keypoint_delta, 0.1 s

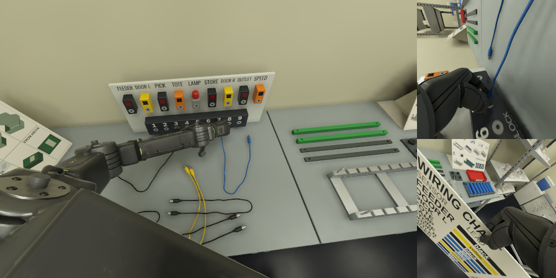R 759 261 -139, -16 98 -10, 80 19 56, 0, tips 12 34 104, 17 44 105, 3 43 104, -10 41 102, -23 41 92. L 47 625 499, -9 67 74, -99 0 -12, 1, tips 12 -31 104, 13 -50 105, 6 -38 52, -8 -36 47, -18 -35 43. Base. Head 23 54. Camera 1533, 0 81 58, 100 0 0

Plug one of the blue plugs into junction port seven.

R500499499t500530483i499479488m501494497r501496498l500500500 L500499503505501499496501498t500499500i500501500r500500500l500500500 B500500500
